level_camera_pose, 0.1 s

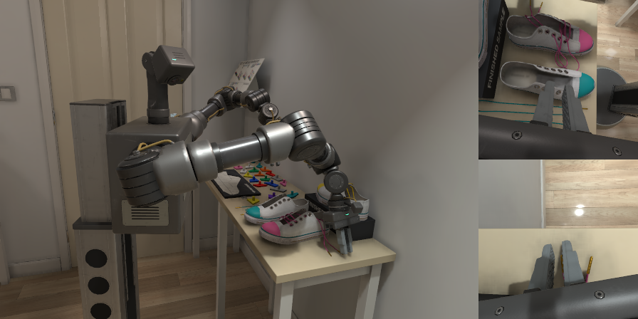R 345 482 830, 18 94 -29, -86 0 -51, 12. L 147 293 1118, 12 81 -57, -98 0 -21, 12. Base. Camera 507, 1 25 97, 100 -4 0
R586621458518594471414500449012 L537573530512581443402500479012 B500500500

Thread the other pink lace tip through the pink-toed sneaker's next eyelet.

R583616460512597479409503459012
